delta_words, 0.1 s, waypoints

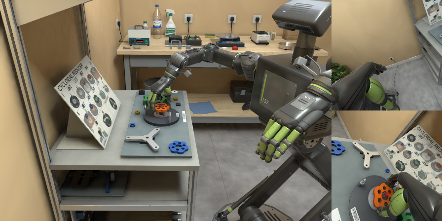R -18 542 1089, 0 100 1, -86 1 -51, 64, tips 15 7 125, 24 86 125, 6 85 125, -10 43 56, -22 42 51. L 277 356 508, 0 100 0, 94 -1 34, 96, tips 15 12 123, 21 -106 124, 4 -106 125, -13 -107 122, -28 -104 102. Base. Camera 618, 0 46 89, 100 -1 0

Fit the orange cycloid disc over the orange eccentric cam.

R right 2 down 4 close 15t502534494i499481498m499485497r500500500l501500500 L right 0 cw 1 B500500500
